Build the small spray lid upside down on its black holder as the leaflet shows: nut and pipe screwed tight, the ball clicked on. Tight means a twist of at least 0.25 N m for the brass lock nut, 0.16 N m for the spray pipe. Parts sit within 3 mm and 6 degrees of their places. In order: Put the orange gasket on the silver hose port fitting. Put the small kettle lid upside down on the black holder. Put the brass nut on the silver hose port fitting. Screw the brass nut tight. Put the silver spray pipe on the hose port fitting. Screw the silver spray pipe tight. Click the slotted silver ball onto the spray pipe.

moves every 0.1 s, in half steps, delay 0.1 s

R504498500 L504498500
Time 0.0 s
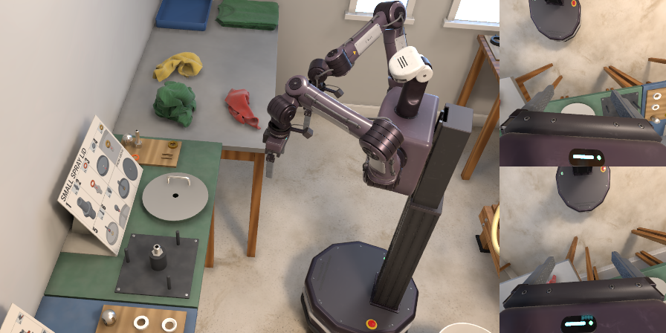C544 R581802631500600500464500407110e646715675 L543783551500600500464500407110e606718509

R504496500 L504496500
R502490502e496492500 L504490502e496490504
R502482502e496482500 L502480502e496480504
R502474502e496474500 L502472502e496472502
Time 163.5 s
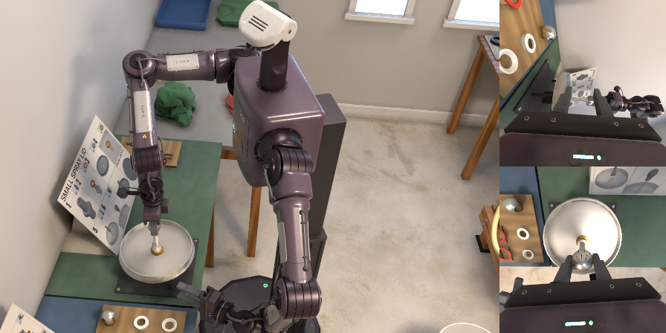C544 R451818510499600501498499600038e440715575 L472825461412500547500400500041e547753412

R502514504
R502512504
hold
R502508504
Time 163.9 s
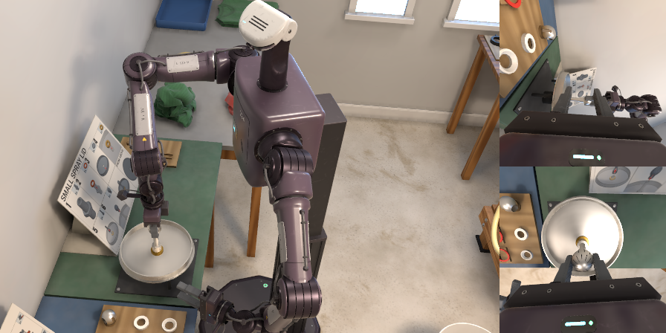C544 R451819510499600501498499600038e440716574 L472825461412500547500400500041e547753412

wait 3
R502504504
R502498504
R502496504
R502494502
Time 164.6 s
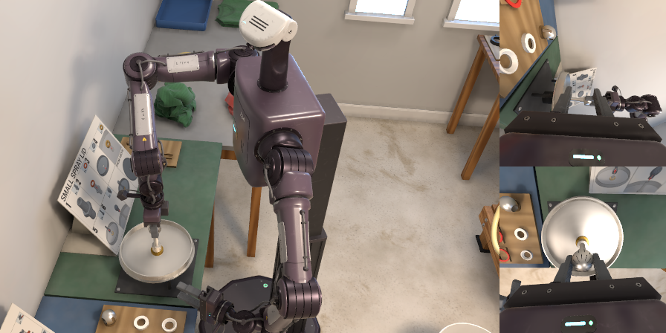C544 R451819510500600501497499600038e440716575 L472825461412500547500400500041e547753412

hold
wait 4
R502496502
R502498504498500500520
hold
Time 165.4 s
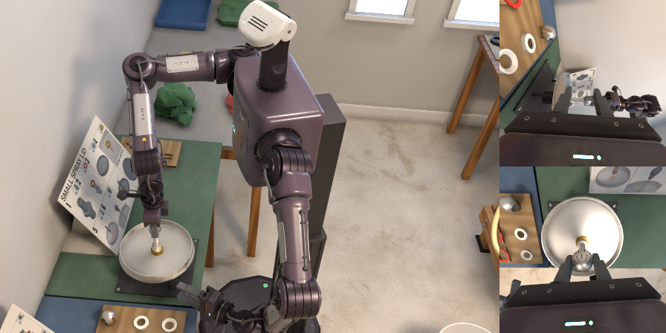C544 R451819510500600501497499600038e440716575 L472825461412500547500400500041e547753412

R502498502500500500500
hold
hold
hold
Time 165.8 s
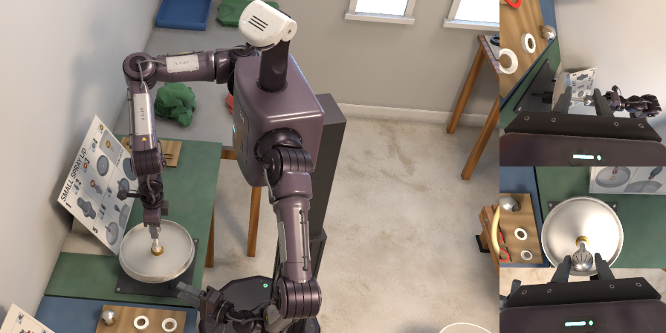C544 R451819510500600501497499600057e440716575 L472825461412500547500400500041e547753412

R502498504
R502486504
R502472502
R502454502
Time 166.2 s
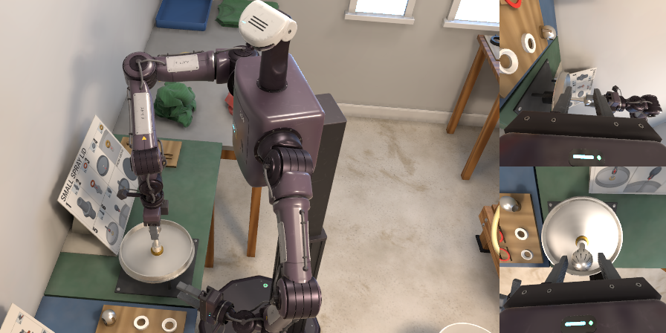C544 R450817510500600500497500600058e440714575 L472825461412500547500400500041e547753412

R505440507
R514436517e500454518
R529440531e504438522
R544452546e505450531
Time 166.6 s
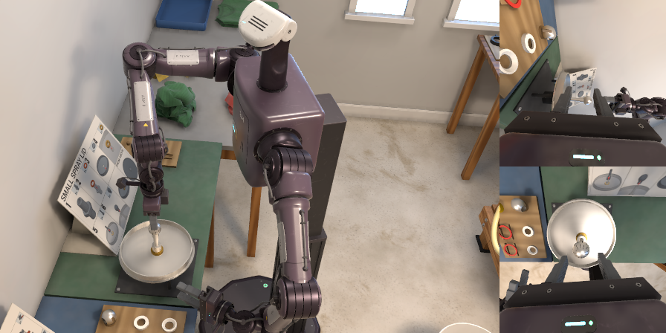C544 R453804512500600500497500600058e440704580 L472825461412500547500400500041e547753412

R553464555e502476540
R549472553e503484536
R540480544e506476525
R531486531e507472513
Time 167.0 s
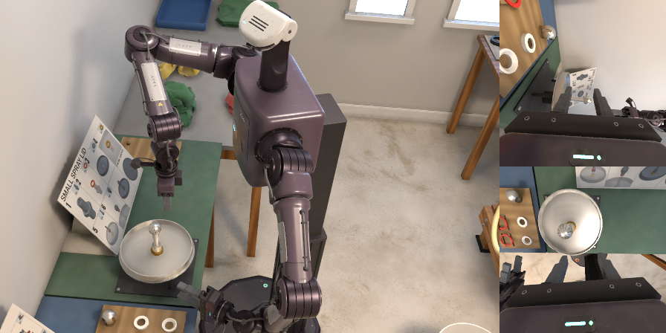C544 R463797523499600500497500600058e441698588 L472825461412500547500400500041e547753412

R524490520e505476507
R513494513e504486502
hold
hold
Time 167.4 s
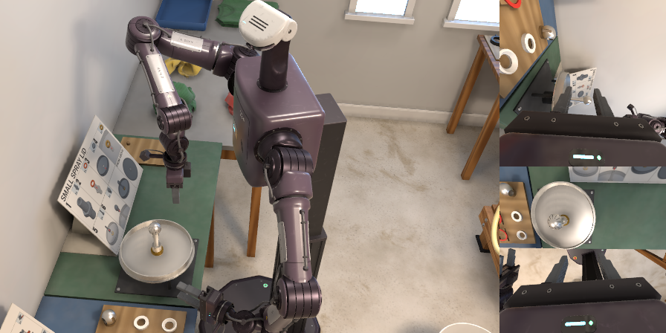C544 R467795527500600500497500600058e442695589 L472825461412500547500400500041e547753412

hold
R502500502
hold
hold
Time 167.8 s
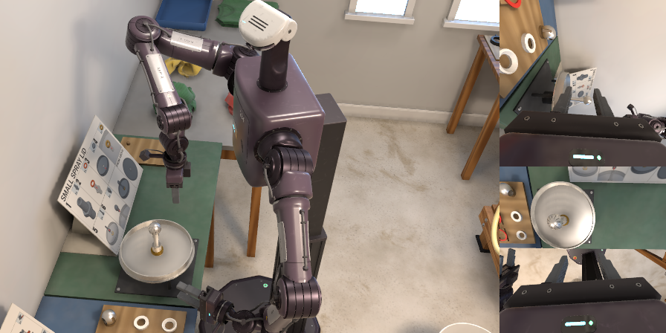C544 R467795527500600500497500600058e442695589 L472825461412500547500400500041e547753412

hold
hold
hold
hold
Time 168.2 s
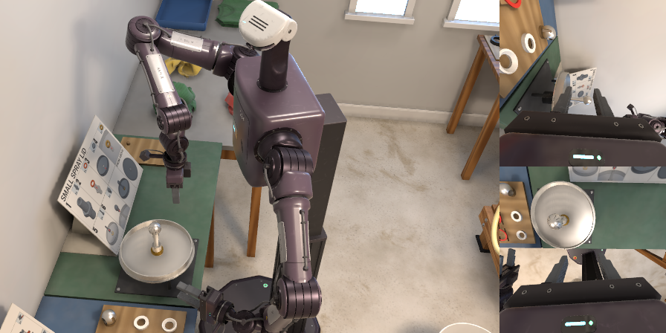C544 R467795527500600500497500600058e442695589 L472825461412500547500400500041e547753412

hold
hold
hold
hold
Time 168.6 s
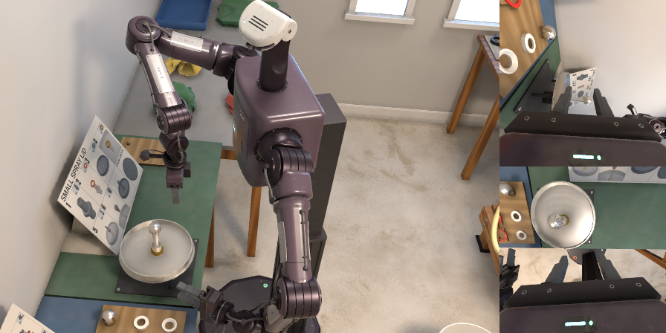C544 R467795527500600500497500600058e442695589 L472825461412500547500400500041e547753412

done
